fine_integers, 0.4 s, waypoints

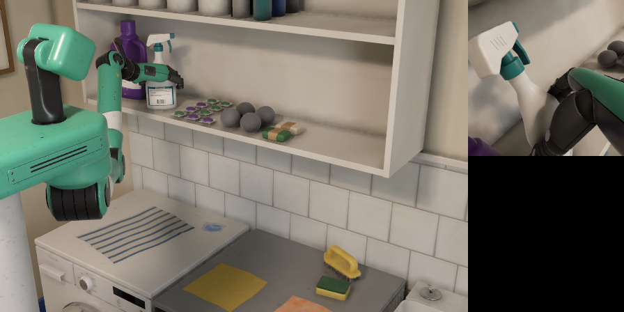R 844 469 567, 67 47 -57, 58 -82 0, 112, tips 21 -9 153, 29 124 155, 5 123 155. Camera -658 -972 1124, 74 55 -38, 59 -81 -1
84352,46890,56731,-24432,-7785,-12763,11188,2096,-884,15314,2937,12358,15465,509,12330,15450

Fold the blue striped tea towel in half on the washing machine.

84363,46878,56669,-24443,-7788,-12757,11900,2109,-1393,15210,2938,12955,15335,607,13027,15445
